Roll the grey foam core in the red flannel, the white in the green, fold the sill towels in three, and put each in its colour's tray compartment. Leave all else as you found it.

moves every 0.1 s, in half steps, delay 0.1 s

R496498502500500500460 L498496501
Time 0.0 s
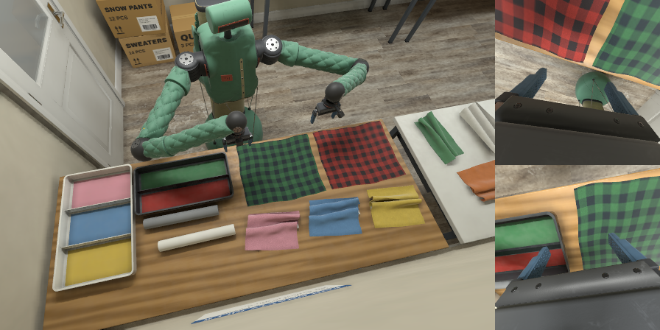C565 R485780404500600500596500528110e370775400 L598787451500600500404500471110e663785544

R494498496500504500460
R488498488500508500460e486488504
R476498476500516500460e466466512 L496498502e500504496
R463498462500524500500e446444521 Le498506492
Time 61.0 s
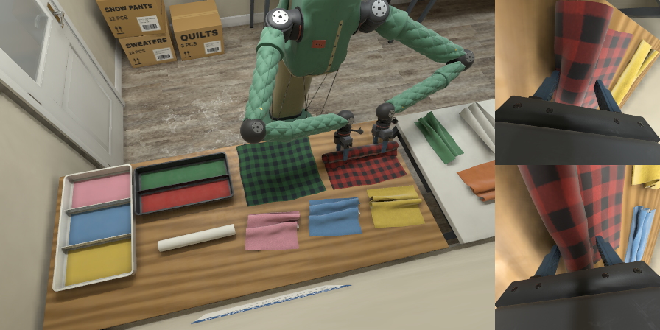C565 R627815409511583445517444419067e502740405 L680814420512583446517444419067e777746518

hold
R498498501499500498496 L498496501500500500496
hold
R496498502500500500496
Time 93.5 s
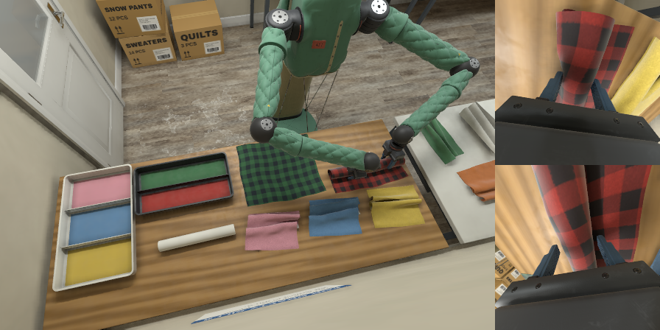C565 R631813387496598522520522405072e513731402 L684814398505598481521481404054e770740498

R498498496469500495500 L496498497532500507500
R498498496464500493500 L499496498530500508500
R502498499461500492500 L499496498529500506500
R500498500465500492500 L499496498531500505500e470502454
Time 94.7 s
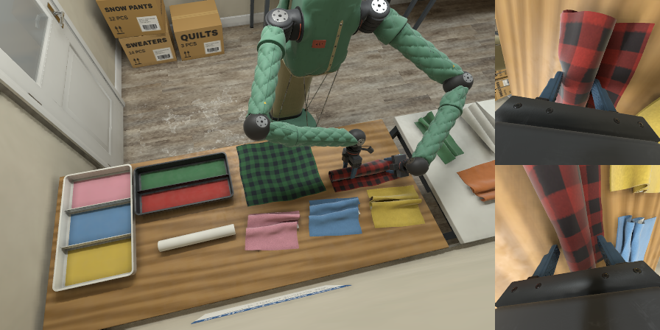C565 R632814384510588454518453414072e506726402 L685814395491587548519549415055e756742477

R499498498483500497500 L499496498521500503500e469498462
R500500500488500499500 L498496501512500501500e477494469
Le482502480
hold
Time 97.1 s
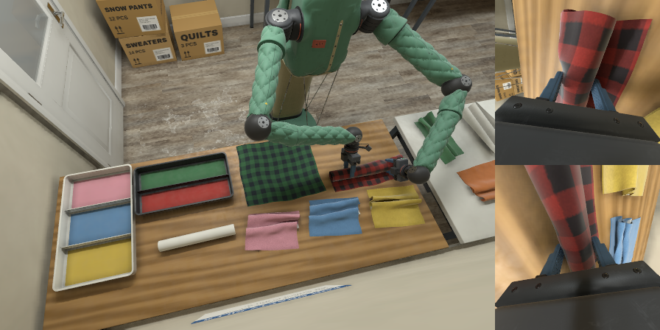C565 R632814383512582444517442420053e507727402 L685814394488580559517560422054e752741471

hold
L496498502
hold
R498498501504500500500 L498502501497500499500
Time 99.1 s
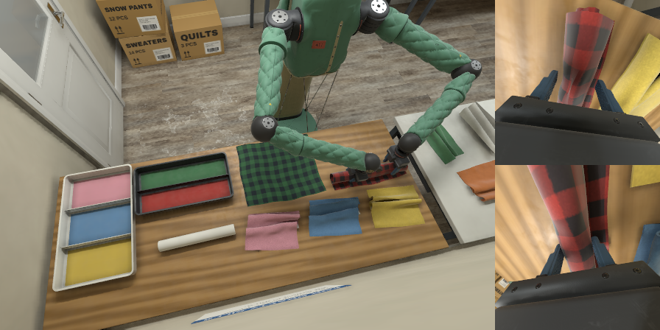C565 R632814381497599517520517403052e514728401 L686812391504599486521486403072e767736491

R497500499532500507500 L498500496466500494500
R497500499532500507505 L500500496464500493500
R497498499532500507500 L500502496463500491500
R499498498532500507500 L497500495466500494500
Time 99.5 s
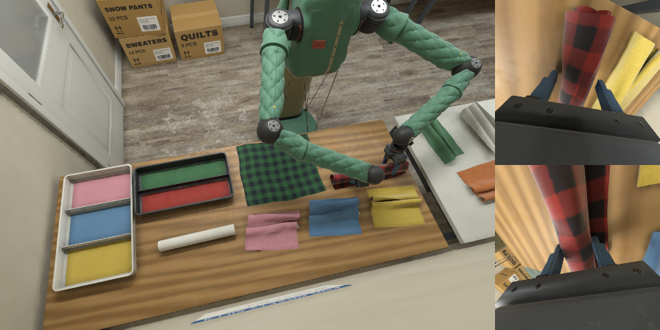C565 R633814380493592539519540410052e520732401 L686813390508593463519463409072e770737496

R499498498532500507500 L497500495469500495500
R498498496524500504500 L499498498478500495500
R497498499517500503500 L498498501485500496500e499508503
L497496499490500498500
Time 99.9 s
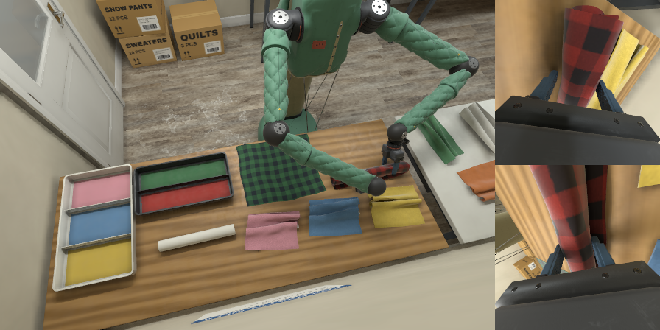C565 R633814379489582557517558420052e527737401 L686813389512584447517445418072e771741501

R496498502503500501500
hold
hold
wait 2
L499498503500500500496
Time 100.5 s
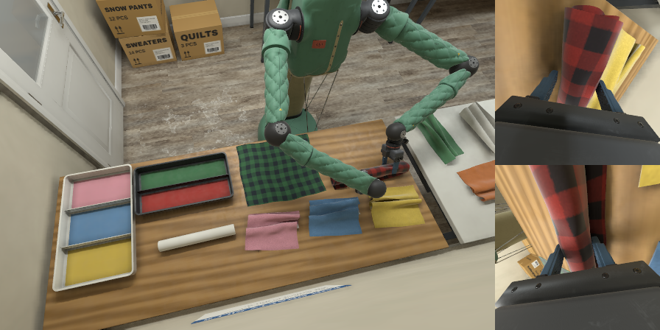C565 R633814379489580559516560422052e528738401 L686813389512582444517443420072e772741502

hold
L498498501500500500496
L498498501499500498496
hold
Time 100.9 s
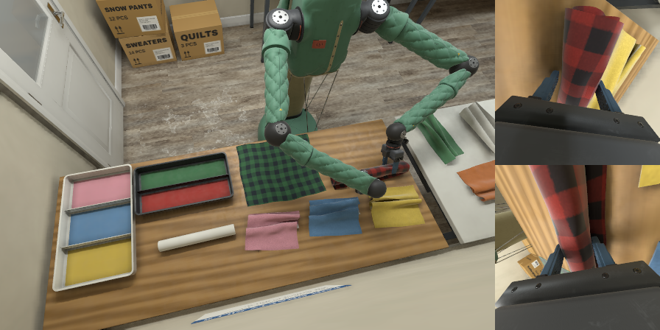C565 R633814379489580559516560422052e528738401 L686814389512582444517443420064e772741502

L496496502500500500496
L496496502
L496498502500500500496
L499498503
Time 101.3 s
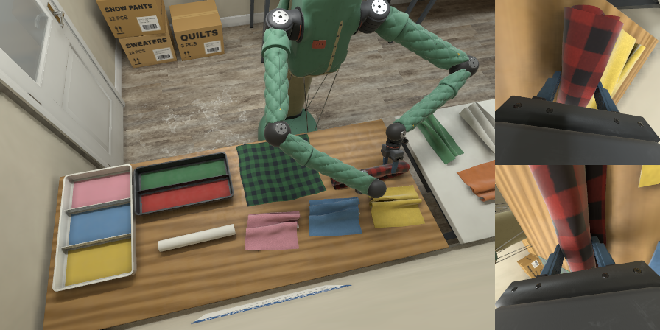C565 R633814379489580559516560422052e528738401 L686813389512582444517443420058e772741502

L499498503500500500496
hold
L498496501500500500496
hold
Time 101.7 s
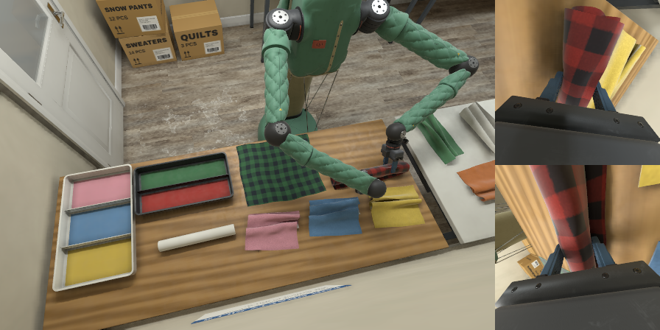C565 R633814379489580559516560422052e528738401 L686814389512582444517443420053e772741502

hold
hold
L496496502499500498496
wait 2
R499498503500500500520
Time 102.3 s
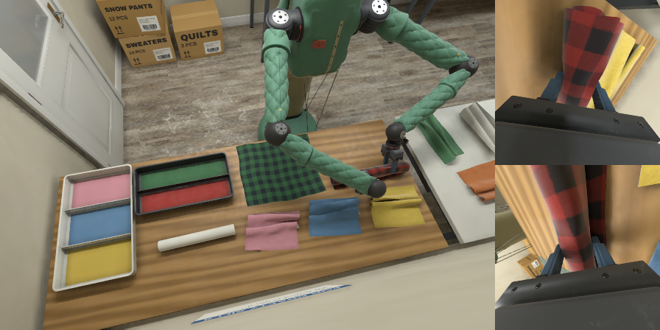C565 R633814379489580559516560422052e528738401 L686813389513582444517443420053e771741502

hold
hold
R496504502 L498498501
hold
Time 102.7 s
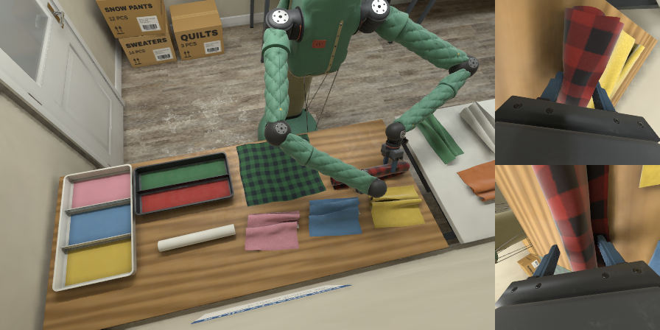C565 R633813379489580559516560422071e528738401 L686813389513582444517442420053e771741502

R496502502496500500500 L500498500504502500500
R496502500491500500500 L500498500510502502500
R496500497485500496500 L500498500519500502500
R498498496478500495500 L497498499526500503505
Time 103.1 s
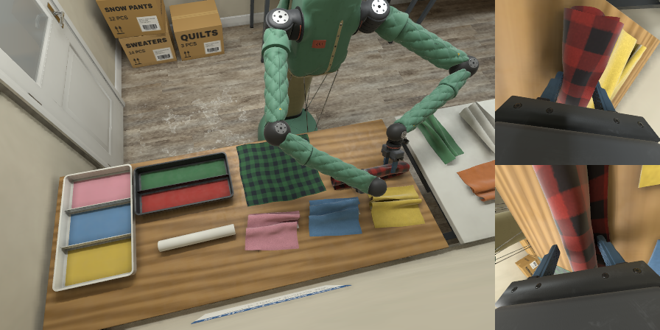C565 R633813379489582556516557420071e528737401 L686814388512584446518445418053e771741501

R498496496471500494500 L497498499531500505500e485484463
R499492498468500493500 L498498501534500506500e484484461
R498492496465500492500 L497500504534500506500e481490460
R499492498464500493500 L498498501534500506500e479496459
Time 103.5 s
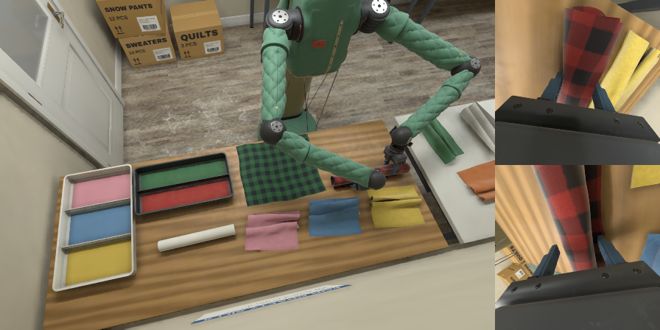C565 R633813378492591540519541411072e522733401 L686814388509593463520462409052e770738496

R499494498466500494500 L500498500534500506500e476498458
R498496496471500494500 L499500498535500508500e474500455
R498498496471500494500 L499500498534500506500
R499498498466500494500 L499498498534500506500
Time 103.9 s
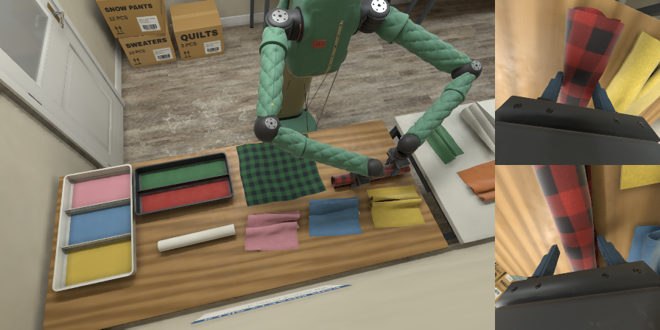C565 R633813377497599515520516403072e515727401 L686814387503599489521488403052e765736488

R499496498464500493500 L499498498534500506500
R500498500463500491500e491484500 L499498498532500507500
R500496500467500491500 L497498499532500507500
R498496501471500494500 L498498501534500506500
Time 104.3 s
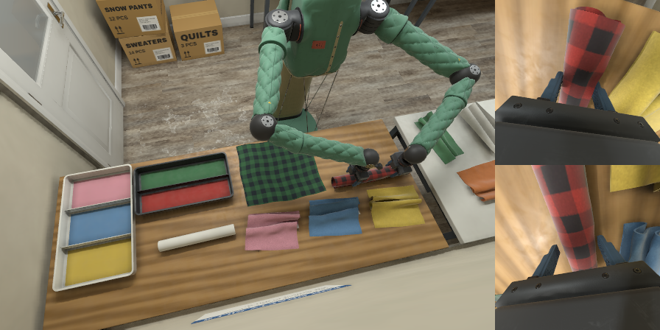C565 R633813376502600493520493402072e512724401 L687814386499600509521510403052e762736482

R497498499469500495500 L497498499534500506500
R498502496466500494500 L499498498534500506500
R500502496465500492500 L499498498534500506500e455510450
R500500496465500492500 L497498499532500507500
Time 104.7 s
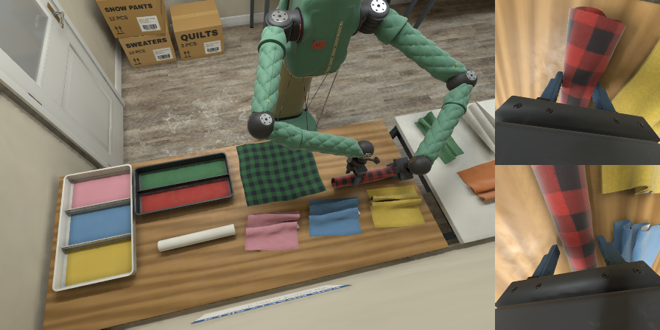C565 R633814375507594468519467407072e509722401 L687813386493593536520536409053e754738473

R498498496468500493500 L498498501531500505500
R499502498471500494500 L498500501529500504500
R499500498478500495500 L500498500524502504505
R500498500483500497500 L498498501517502503500
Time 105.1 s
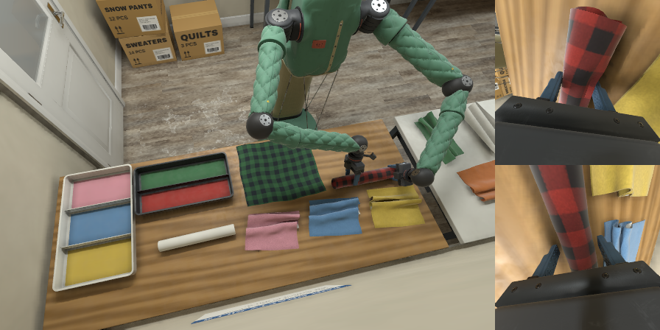C565 R634815374511585448517447417072e509723401 L687813385489583554518556419053e748740466

R497498499490500498500 L499498503509500500500
hold
L499498503500500500500
hold
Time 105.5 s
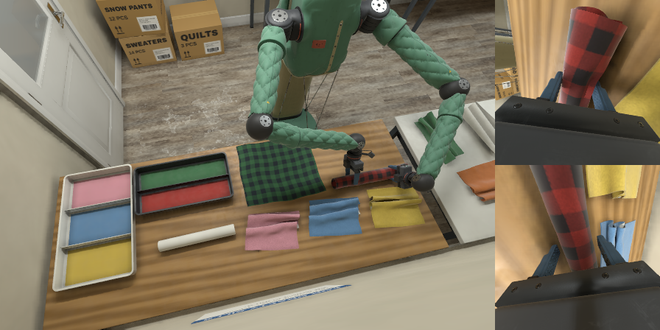C565 R634814374512582444517442420072e509724401 L687813385488580559517560422053e746740465

hold
hold
R498500501500500500496
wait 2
R498500501500500500496
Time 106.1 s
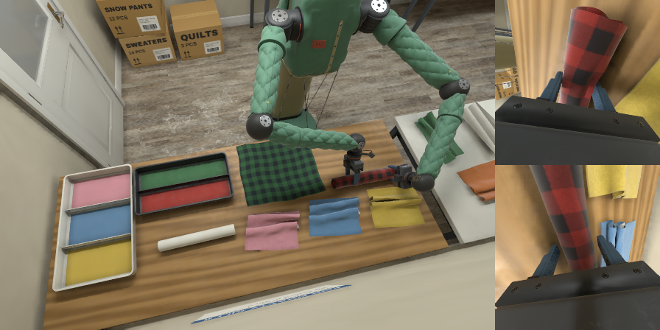C565 R634814374512582444517443420069e509724401 L687813385488580559517561422053e746740465

R498498501500500500496
R498498501500500500496
R497498504500500500496
R497496504499500498496
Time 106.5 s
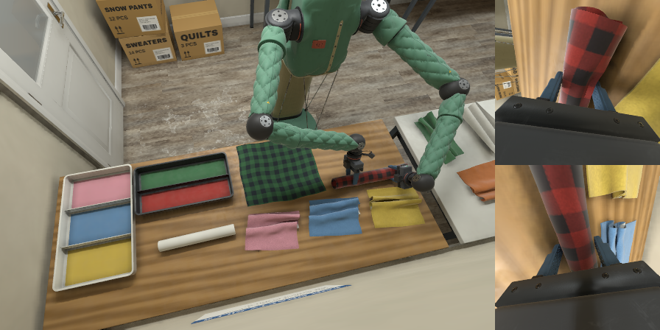C565 R634815373512582444517443420061e509724401 L687813385488579560517561422053e746740465

R496496502499500498496
R498496501500500500496
R498498501500500500496
R499498503500500500496
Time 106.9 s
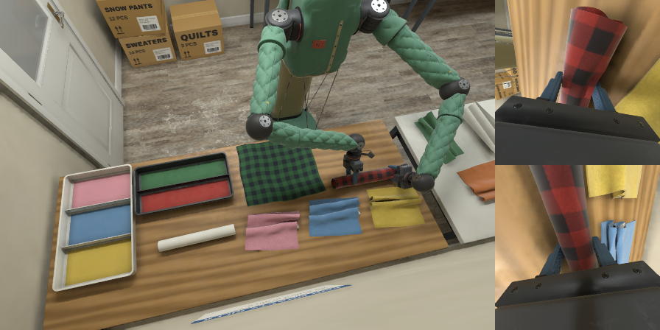C565 R634815374512582444517443420054e508724401 L687813385488580559517561422053e746740465

hold
R498496501500500500496
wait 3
L496498502500500500519
hold
hold
